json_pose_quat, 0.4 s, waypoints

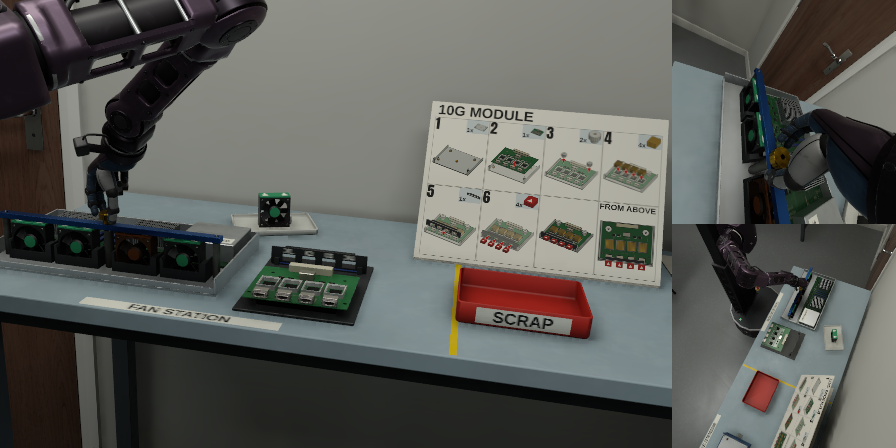R 478 -105 96, -1 0 -100, 66 75 -1, 38, tips 13 14 104, 20 65 105, 5 65 105, -8 34 54, -18 33 49. Base. Camera -511 -631 447, 94 15 -31, 17 -98 5
{"arm": {"position": [0.478, -0.105, 0.096], "rotation": [0.002, -0.352, -0.936, 0.003], "gripper": 0.038, "thumb": [0.013, 0.014, 0.104], "index": [0.020, 0.065, 0.105], "middle": [0.005, 0.065, 0.105], "ring": [-0.008, 0.034, 0.054], "little": [-0.018, 0.033, 0.049]}, "base": [0.000, 0.000, 0.000]}

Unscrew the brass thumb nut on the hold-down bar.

{"arm": {"position": [0.480, -0.107, 0.096], "rotation": [0.002, -0.596, -0.803, 0.001], "thumb": [0.013, 0.013, 0.104], "middle": [0.005, 0.064, 0.105], "ring": [-0.008, 0.034, 0.055], "little": [-0.018, 0.033, 0.050]}}
